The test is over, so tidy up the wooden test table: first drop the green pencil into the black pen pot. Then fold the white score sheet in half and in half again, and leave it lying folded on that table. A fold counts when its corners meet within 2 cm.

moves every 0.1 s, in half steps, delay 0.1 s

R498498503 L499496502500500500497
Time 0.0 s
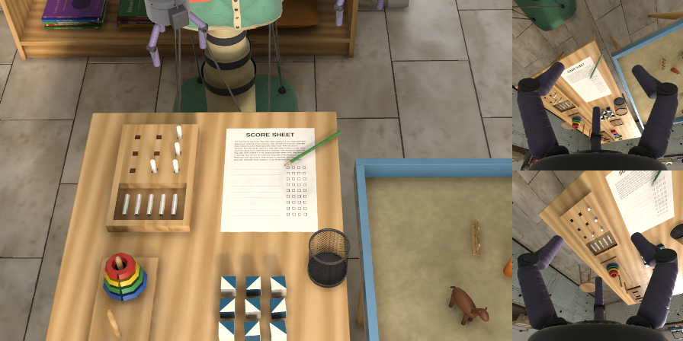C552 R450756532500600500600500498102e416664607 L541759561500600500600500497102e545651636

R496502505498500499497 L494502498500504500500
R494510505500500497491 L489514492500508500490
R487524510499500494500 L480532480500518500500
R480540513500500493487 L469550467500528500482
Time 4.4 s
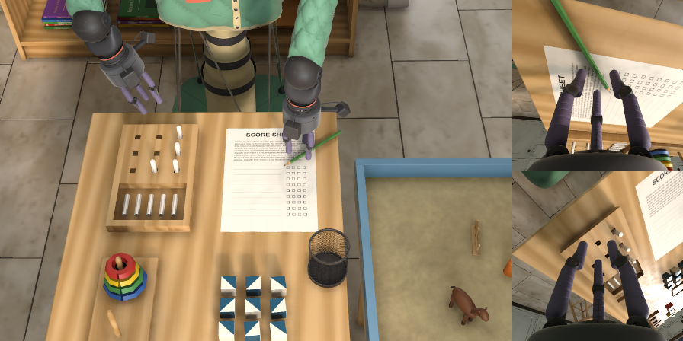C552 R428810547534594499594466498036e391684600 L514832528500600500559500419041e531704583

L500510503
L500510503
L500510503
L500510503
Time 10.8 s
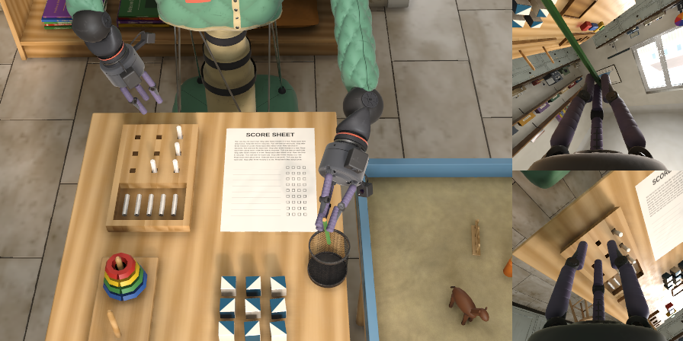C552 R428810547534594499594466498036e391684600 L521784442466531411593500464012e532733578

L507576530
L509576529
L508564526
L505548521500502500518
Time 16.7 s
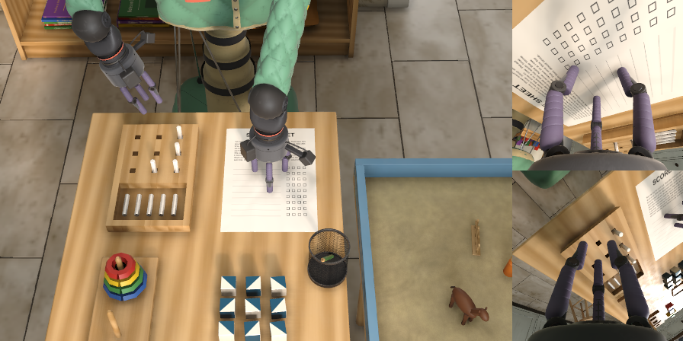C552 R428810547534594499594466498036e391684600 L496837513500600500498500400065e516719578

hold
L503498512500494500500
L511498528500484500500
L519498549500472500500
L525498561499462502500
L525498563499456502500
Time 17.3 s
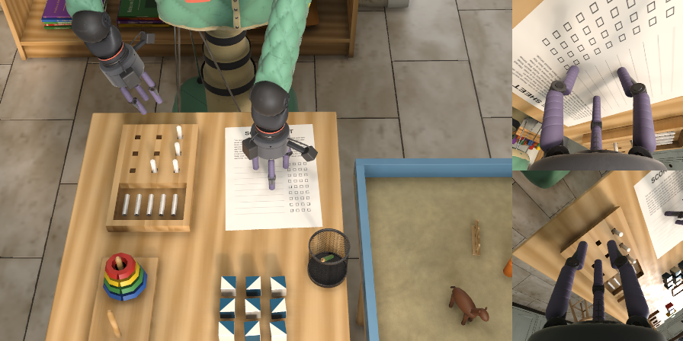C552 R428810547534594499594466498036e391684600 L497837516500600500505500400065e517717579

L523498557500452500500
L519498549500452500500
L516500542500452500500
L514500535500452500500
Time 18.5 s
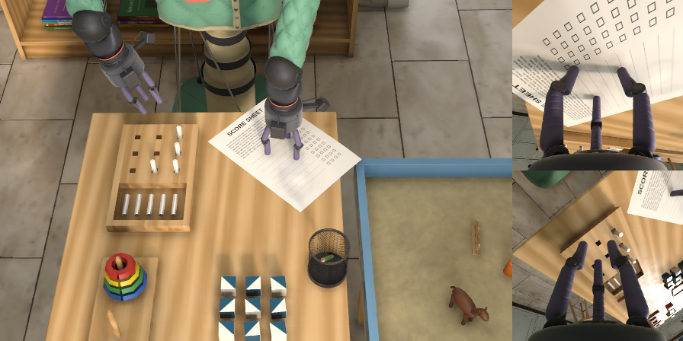C552 R428810547534594499594466498036e391684600 L505837533500600500574500432065e525708586

L508498523500450500500
L509498522500452500500
L507500520500452500500
L507500520500452500500
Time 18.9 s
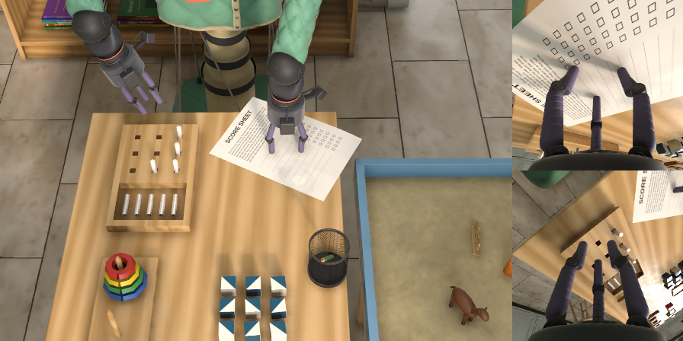C552 R428810547534594499594466498036e391684600 L506837537500600500589500455065e526707588

L507498520500452500500
L509498522500452500500
L509498522500452500500
L509500519500460500500
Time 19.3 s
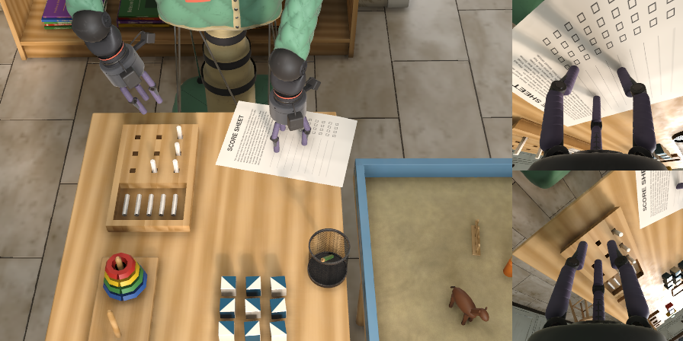C552 R428810547534594499594466498036e391684600 L507837540500600500598500480065e527706590

L506500512500474500500
hold
hold
hold
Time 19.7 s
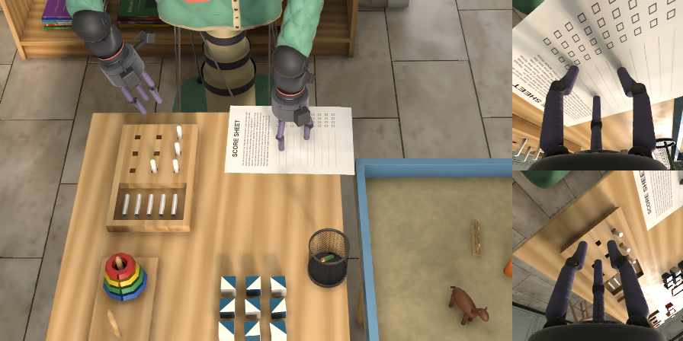C552 R428810547534594499594466498036e391684600 L508837542500600500600500498065e528705591

hold
L499478502498500499503
L503458502499500502500
L519434501498500509500
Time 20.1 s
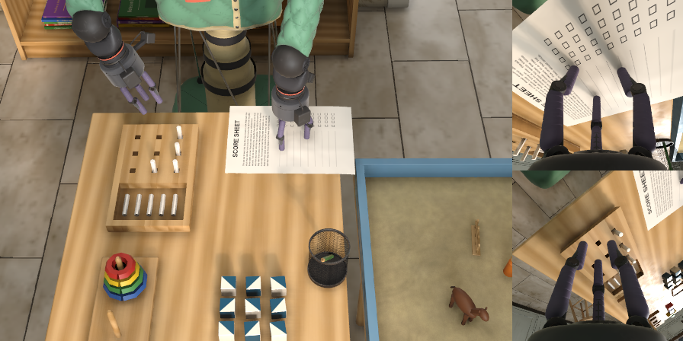C552 R428810547534594499594466498036e391684600 L508836542500600500600500498065e528705591

L540426500500500520500
L566442502501502533497
L583462499502502541491
L596478499502502548500
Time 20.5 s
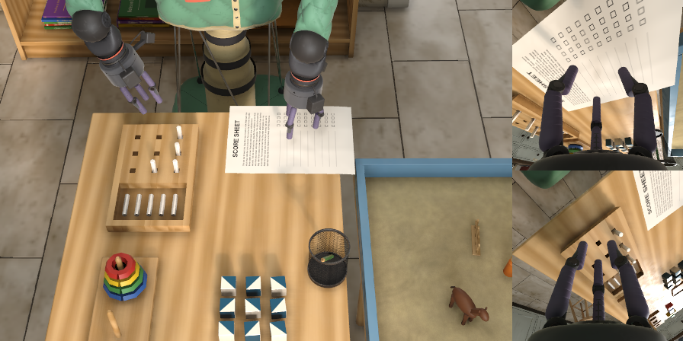C552 R428810547534594499594466498036e391684600 L515826542489599500599511498068e534697594

L600486496500500550486
L600486496500500550500
L598486495498500550496
L597484497498500550500
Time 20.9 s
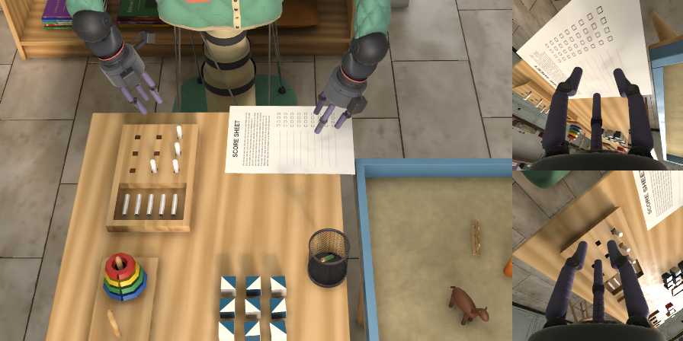C552 R428810547534594499594466498036e391684600 L530824541464593501593537498052e550699597

L596486499498500550497
L588492498500500550500
L577500500500500550500
L560512500500500550500
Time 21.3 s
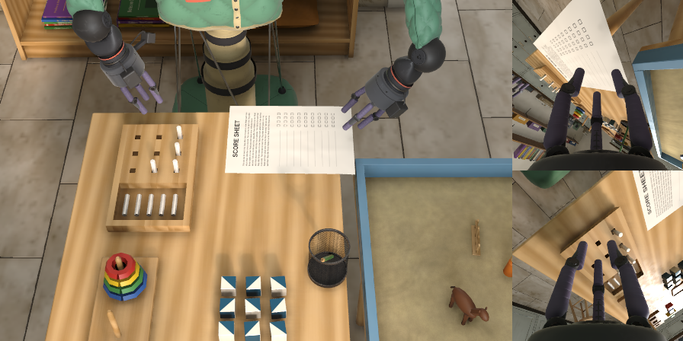C552 R428810547534594499594466498036e391684600 L546822540439580501580561498047e563709599

L544520500500500550500
L529530501500500550500
L518534503500500547500
L509532504500500540500
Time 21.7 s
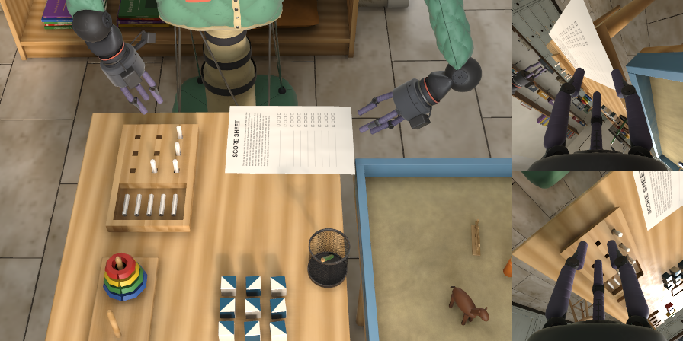C552 R428810547534594499594466498036e391684600 L553826540420560501560580499047e570729599

L502526504502500531500
L499522502501500526500
L499520502502500521500
L496516505500500520500
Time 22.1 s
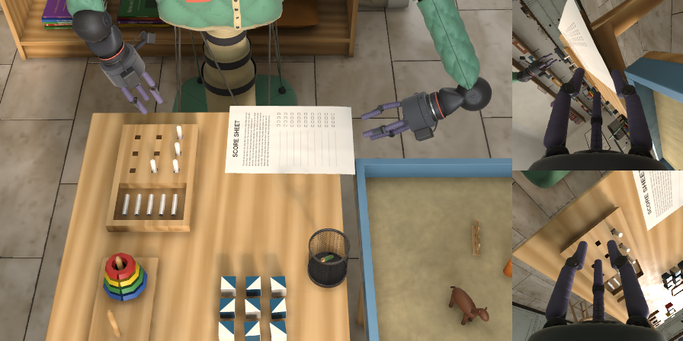C552 R428810547534594499594466498036e391684600 L555831540411545501545589499047e569751599

L494510508499500514500
Le480558507
hold
hold
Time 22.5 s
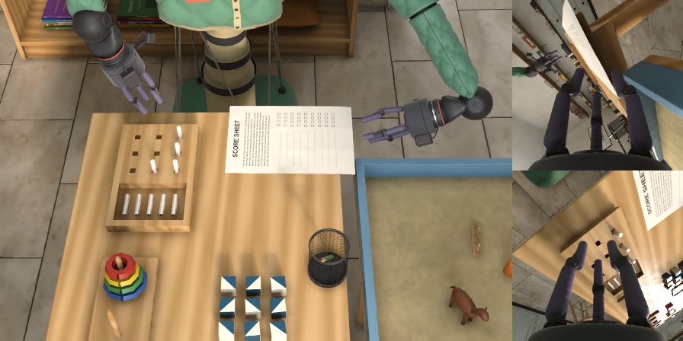C552 R428810547534594499594466498036e391684600 L555833540407538502538593499047e565768601

hold
hold
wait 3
L494494505e502494497
Le502494497
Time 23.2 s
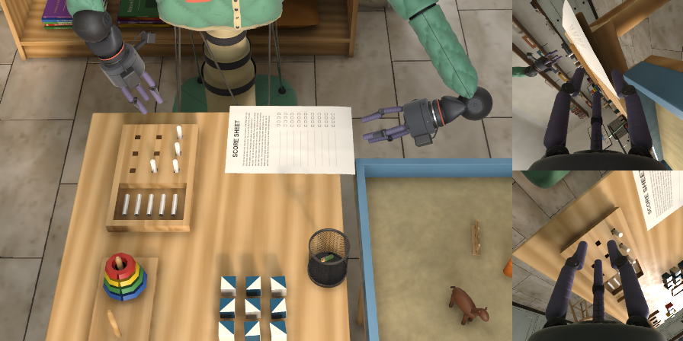C552 R428810547534594499594466498036e391684600 L555833540407538501538593499047e564768601

Le502494497
Le500502497
Le500502497
Le498504499
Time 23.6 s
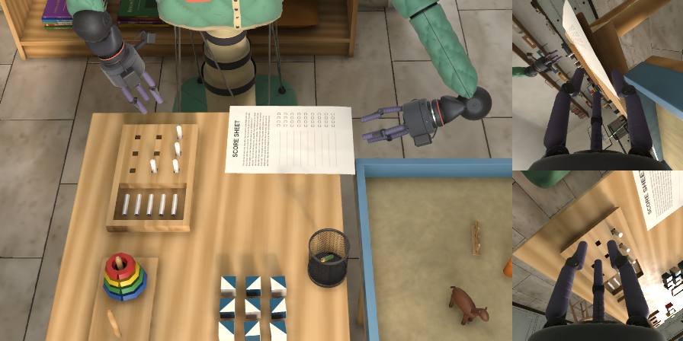C552 R428810547534594499594466498036e391684600 L554833540407538502538593499047e565767601

Le498504499
Le498506499
hold
hold
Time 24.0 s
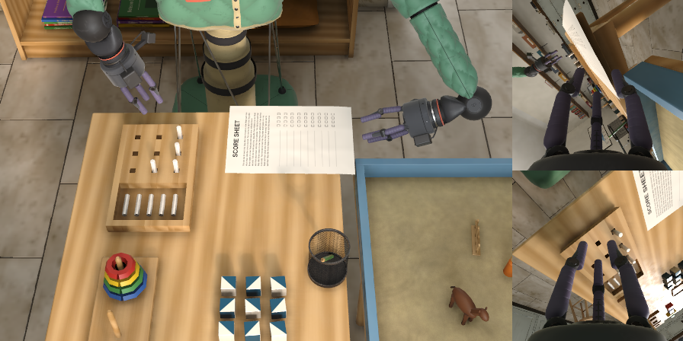C552 R428810547534594499594466498036e391684600 L554833540407538502538593499047e565766601

R499494502 L496492505e505494496
Re500508503 Le512480494
Re501512508 Le520472493
Re502516511 Le522472491
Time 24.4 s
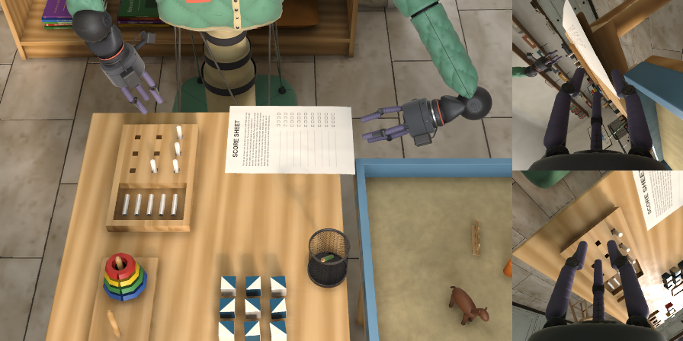C552 R428810547534594499594466498036e391684600 L554833540407538502538593499047e566765601

Re501518516 Le522476491
Re503520517 Le520480493
Re501524518 Le516486495
Re502524521 Le514492495
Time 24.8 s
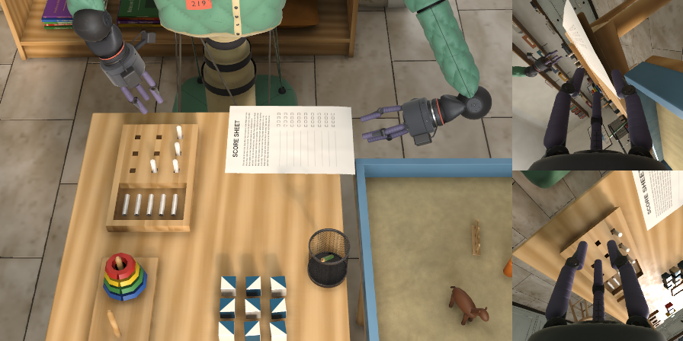C552 R428810547534594499594466498036e391686603 L554833541407538501538593499047e570760600

Re503526520 Le511496496
Re501524518 Le508500496
R498498503e502524514 L499496502e507504498
R498500503e502522511 Le504506498
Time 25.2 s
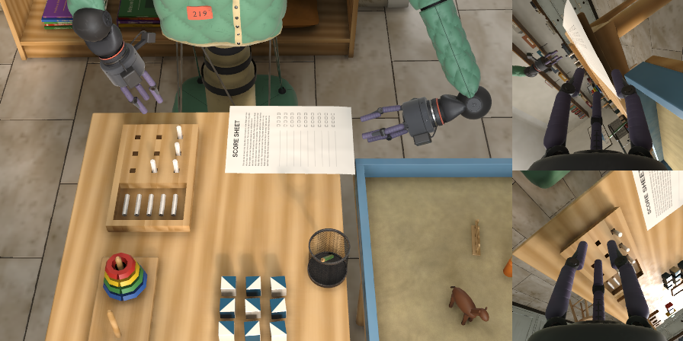C552 R428809547534594499594466498036e391690608 L554833541407538501538593499047e573757599

Re501518508 Le501508498
hold
hold
hold
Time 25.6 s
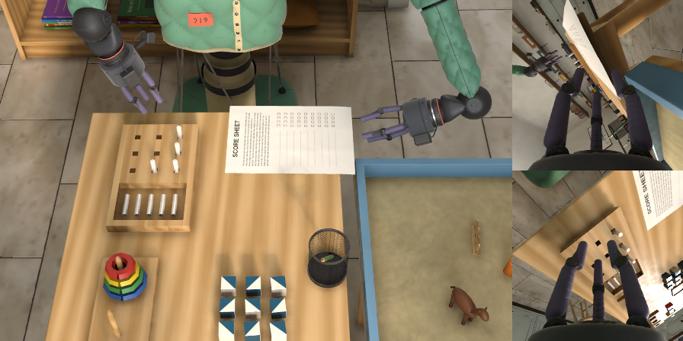C552 R428810547534594499594466498036e391691609 L554833541407538501538593499047e573757600

hold
L489510502502502511500
L478520499502502521500
L457524501502502521500
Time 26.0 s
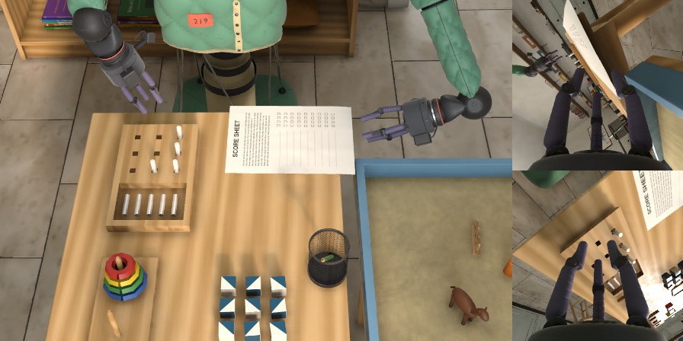C552 R428810547534594499594466498036e391691609 L554833540407537502537593499047e573758599

L442516502
L436506502500500507500
L443500503500500503481
L462504504
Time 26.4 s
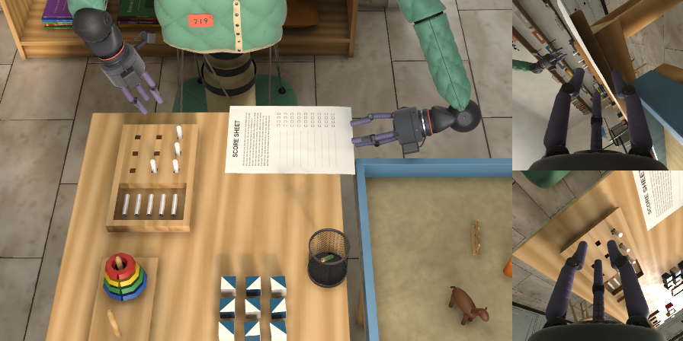C552 R428810547534594499594466498036e391691609 L547836540404528503528596499047e570764598

L479506502500500500467
L492508501
L496508502
hold
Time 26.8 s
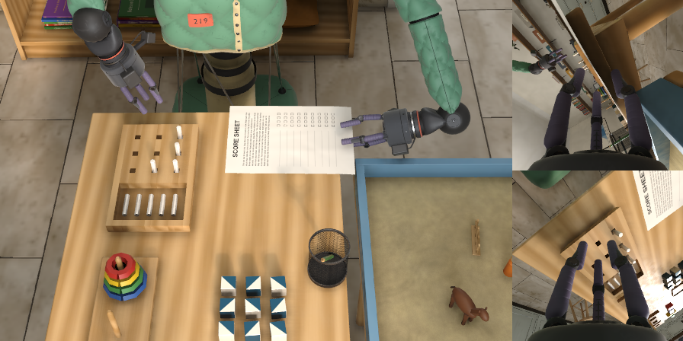C552 R428810547534594499594466498036e391692609 L542838540404527503527596500041e569763597

hold
L499498502500500500497
L499496502500500500493
L499496502500500500494
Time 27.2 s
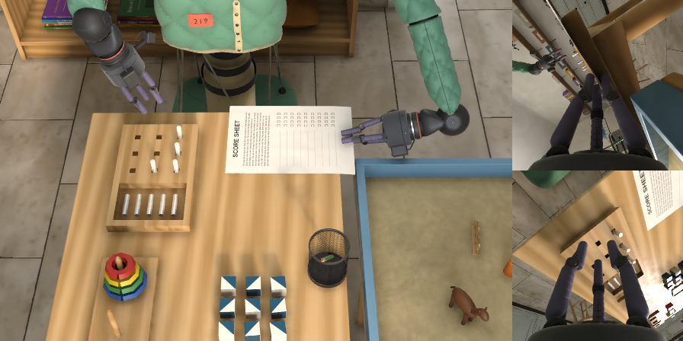C552 R428810547534594499594466498036e391692609 L542839540404527503527596500010e569765597

hold
hold
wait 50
L500498500
hold
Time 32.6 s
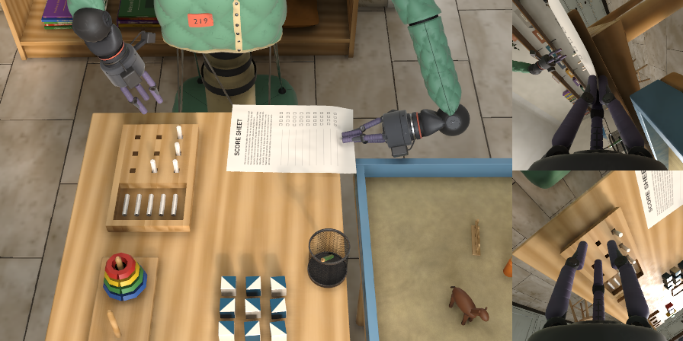C552 R428810547534594499594466498036e391692609 L542839540404527503527596500004e569765597

hold
hold
hold
L497480498499500492500
L492462494499500482500
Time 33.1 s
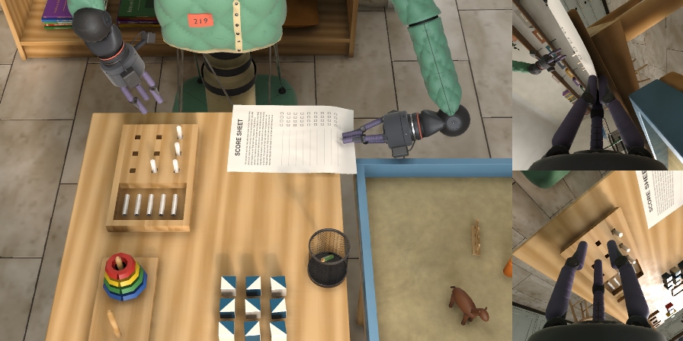C552 R428810547534594499594466498036e391692609 L542839540404527503527596500004e569765597

L488438486498500469500
L483422483498500459500
L481410479497500453500
L481406479498500452500
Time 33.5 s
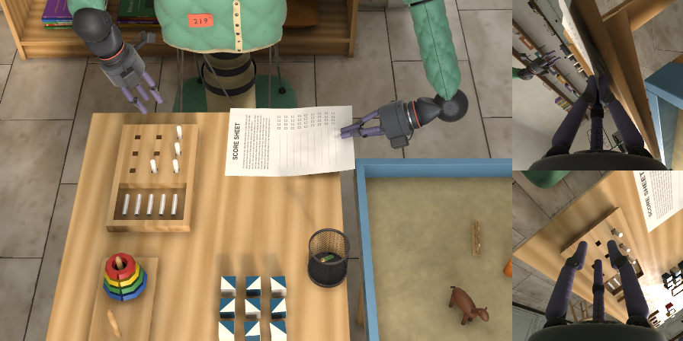C552 R428810547534594499594466498036e391692609 L541830537410543502542591499004e569750597

L481406479498500452500
L483406480498500452500
L480406483498500452500
L478404486497500450500
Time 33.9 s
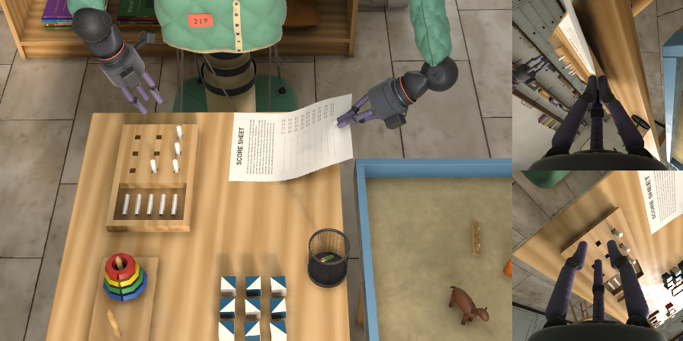C552 R428810547534594499594466498036e391692609 L537814533426567502567574498004e562719600

L473406490498500452500
L470406493500500450500
L470408497500500450500
L468408499500500450500
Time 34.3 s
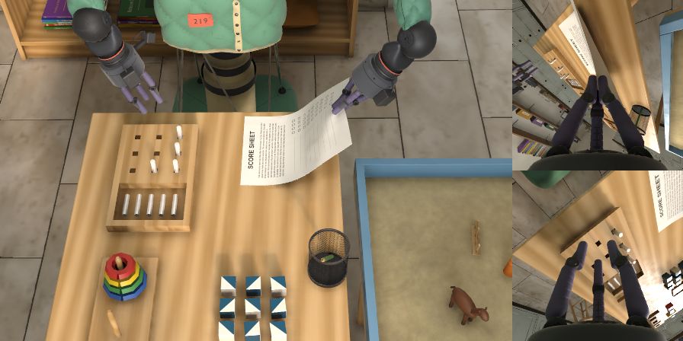C552 R428810547534594499594466498036e391692609 L534802532444583501583556498004e556705603

L469408502498500452500
L468408503498500452500
L468410503498500452500
L466412502498500452500
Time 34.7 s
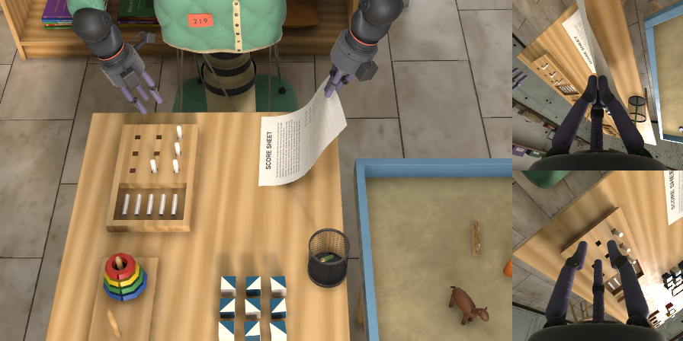C552 R428810547534594499594466498036e391692609 L528786532471596500596529498004e544688611

L464418501498500452500
L463424503500500450500
L460434503500500450500
L458444504500500450500
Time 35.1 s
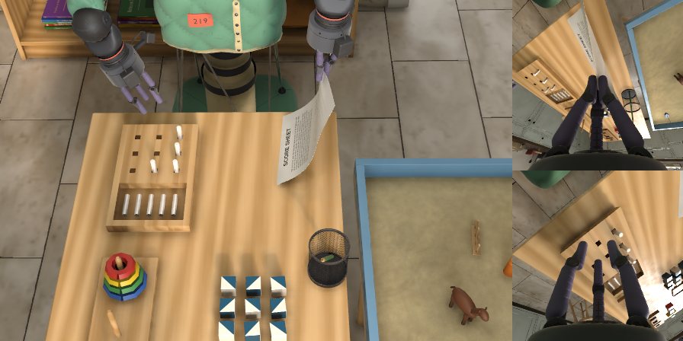C552 R428810547534594499594466498036e391692609 L523775532495600500600505498004e538683613

L455454504498500452500
L453460503498500452500
L450468503498500452500
L450472503500500450500
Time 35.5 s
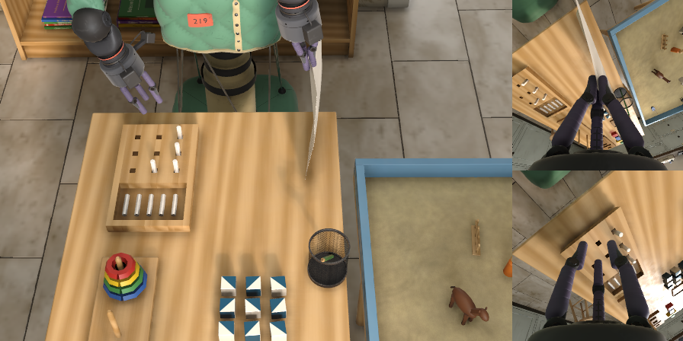C552 R428810547534594499594466498036e391692609 L515768532525597499597475498004e526680612

L450478503500500450500
L450484503500500450500
L453490503498500452500
L455496504498500452500
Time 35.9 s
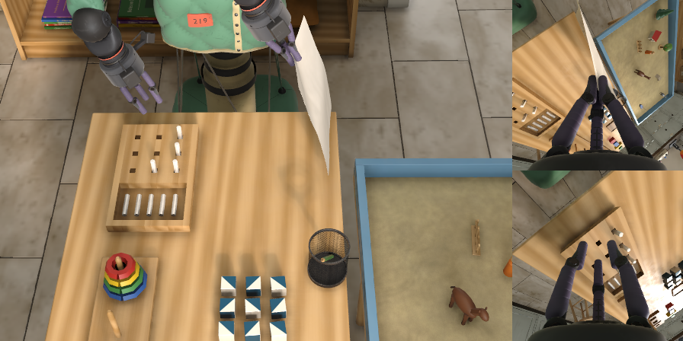C552 R428810547534594499594466498036e391692609 L508765532547588499588453498004e517682609

L459504502497500453500
L463508503498500456500
L475508504498500469500
hold
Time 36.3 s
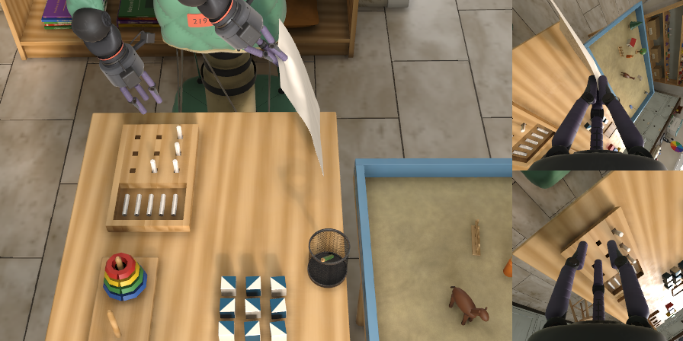C552 R428810547534594499594466498036e391692609 L502766532567574498574433498004e505687604

L498500503
hold
hold
hold
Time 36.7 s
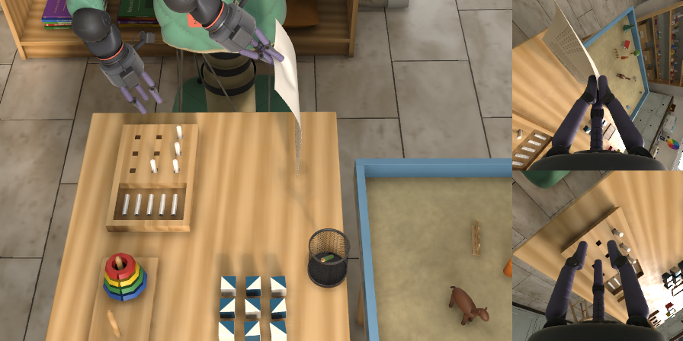C552 R428810547534594499594466498036e391691609 L501767533571570498570429498004e502689602

hold
hold
L505500504
hold
